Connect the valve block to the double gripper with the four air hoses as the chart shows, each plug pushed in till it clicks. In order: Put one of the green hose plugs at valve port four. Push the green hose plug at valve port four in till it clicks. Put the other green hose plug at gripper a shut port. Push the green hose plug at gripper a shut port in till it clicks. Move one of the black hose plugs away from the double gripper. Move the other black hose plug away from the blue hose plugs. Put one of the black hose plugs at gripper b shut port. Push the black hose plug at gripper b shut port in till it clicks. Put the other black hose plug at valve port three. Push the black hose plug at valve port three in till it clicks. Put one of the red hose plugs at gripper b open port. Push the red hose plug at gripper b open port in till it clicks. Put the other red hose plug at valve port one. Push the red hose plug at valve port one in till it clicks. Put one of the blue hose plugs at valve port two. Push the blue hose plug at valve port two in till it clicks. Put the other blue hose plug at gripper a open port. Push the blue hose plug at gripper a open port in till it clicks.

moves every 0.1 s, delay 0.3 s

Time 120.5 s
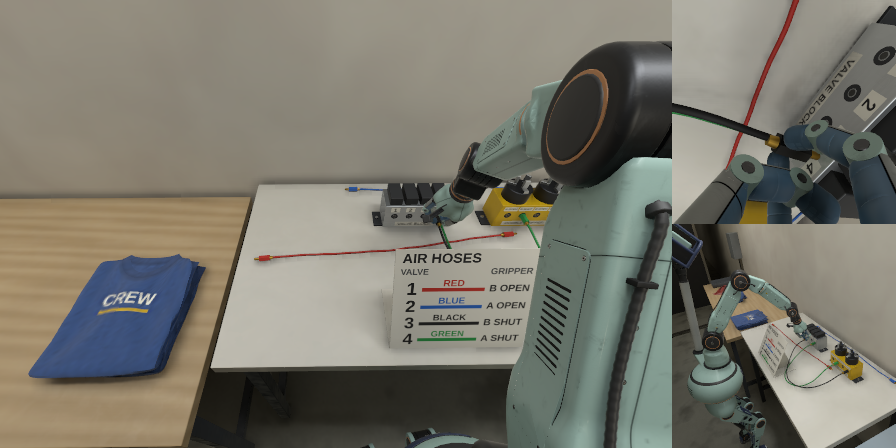C548 R571646382498596529494471596018t500528602i512502642m488502642e560528301

R499503500
hold
hold
R498500504
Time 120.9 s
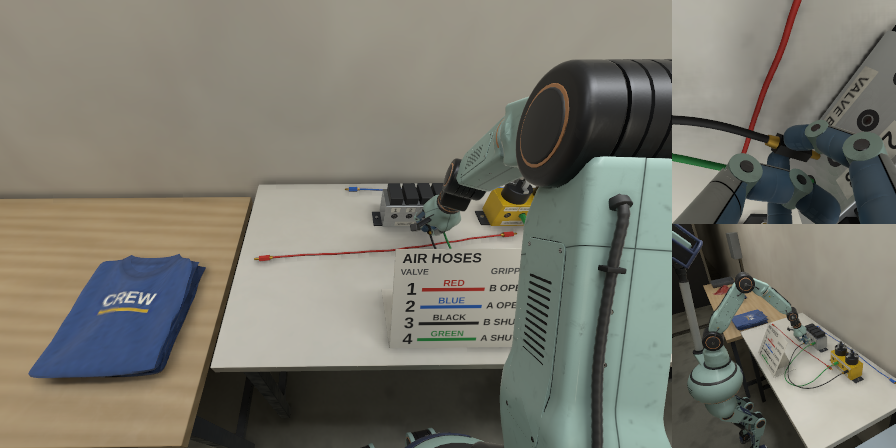C548 R569652382499596529497471596018t500528602i512502642m488502642e560530304

R497500508
R497501509
R498501507
hold
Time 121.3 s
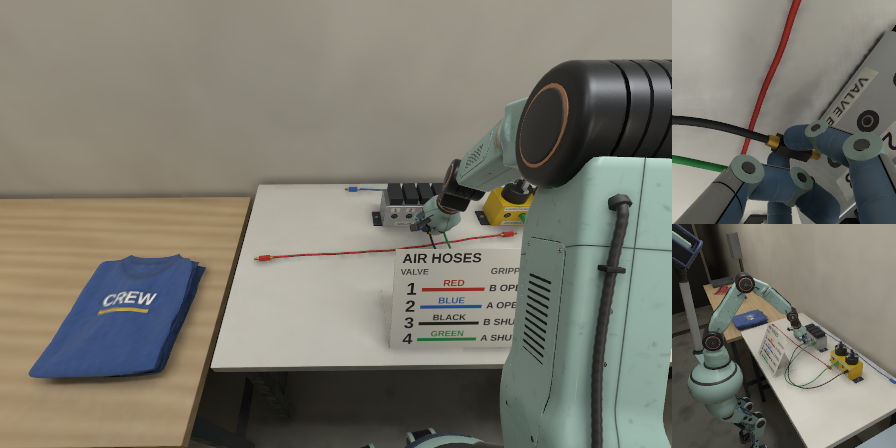C548 R569652383499596529497471596018t500528602i512502642m488502642e559531305

hold
hold
R501499502
R501500503
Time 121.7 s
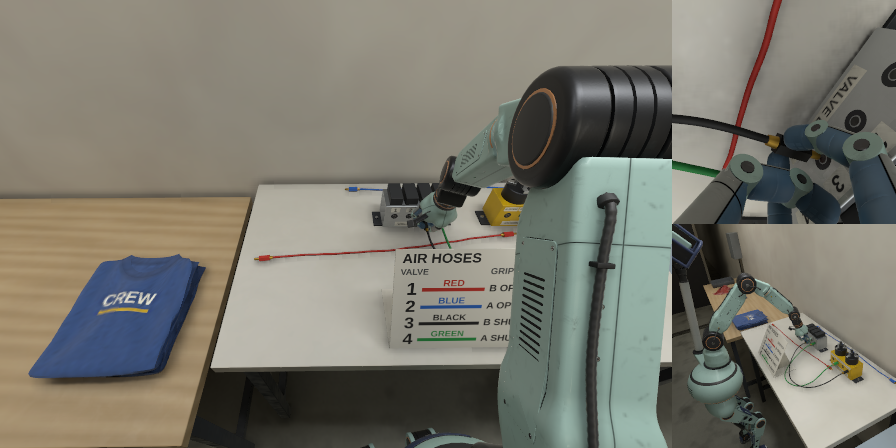C548 R568652385499596529497471596018t500528602i512502642m488502642e559532306

R501500504
R500500504
R500499504
R500499504
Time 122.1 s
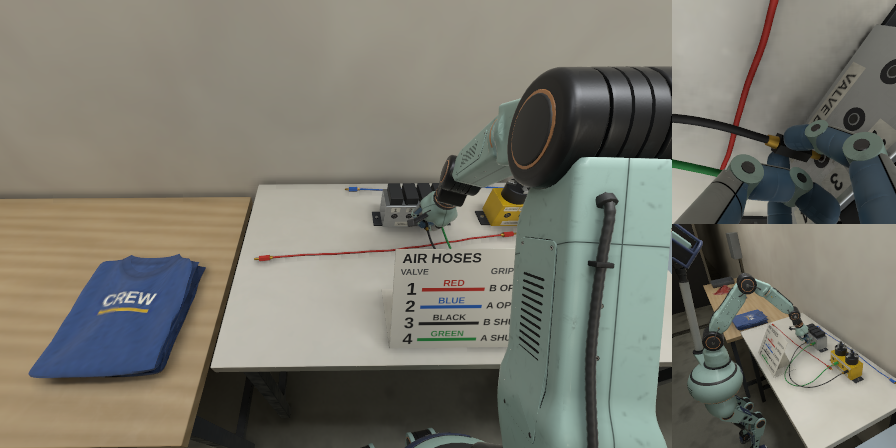C548 R568652387499596529497471596018t500528602i512502642m488502642e559533306

R500499504
R500498504
R499498505
R499499505
